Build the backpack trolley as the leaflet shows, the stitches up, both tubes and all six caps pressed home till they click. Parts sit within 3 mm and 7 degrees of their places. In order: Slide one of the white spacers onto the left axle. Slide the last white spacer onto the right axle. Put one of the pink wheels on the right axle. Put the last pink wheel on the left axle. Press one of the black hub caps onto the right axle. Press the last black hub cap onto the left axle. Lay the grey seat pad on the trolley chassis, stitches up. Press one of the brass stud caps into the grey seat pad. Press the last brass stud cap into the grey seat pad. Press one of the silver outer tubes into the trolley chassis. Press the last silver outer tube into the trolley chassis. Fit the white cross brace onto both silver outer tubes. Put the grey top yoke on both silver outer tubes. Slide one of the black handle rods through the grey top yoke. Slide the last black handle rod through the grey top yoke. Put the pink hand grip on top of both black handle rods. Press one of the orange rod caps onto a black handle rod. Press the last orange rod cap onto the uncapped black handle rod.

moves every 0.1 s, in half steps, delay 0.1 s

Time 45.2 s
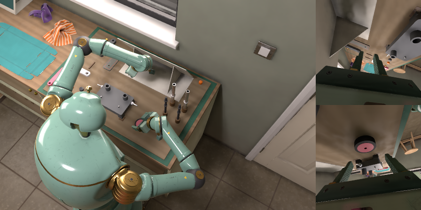C561 R477846417449573546433499426094e541812328 L464818483460580545448521417030e415759472

R497500501501500503500
hold
hold
R503514499
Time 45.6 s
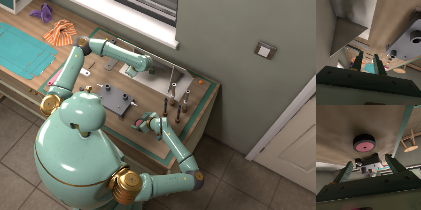C561 R476846417447571546433499426094e541813328 L464818483460580545448521417030e415759472

R505528498
R505538498
R503538499
R500534500
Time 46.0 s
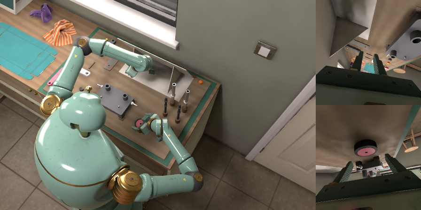C561 R477852417447571546433499426094e540816326 L464818483460580545448521417030e415759472

R499528502
R498520499
R498514499
hold
